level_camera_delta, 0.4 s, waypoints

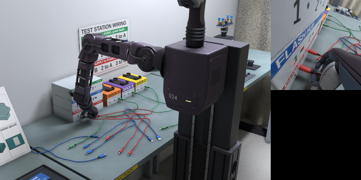R -244 774 1566, -35 92 20, 69 10 72, 7, tips 15 26 91, 15 54 92, 5 36 62, -9 34 53, -18 33 49. Base. Camera 1642, 0 37 93, 100 -1 0

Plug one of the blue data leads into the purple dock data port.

R500497499t500500500i500499500m500500501r500500502l501500501 B500500500
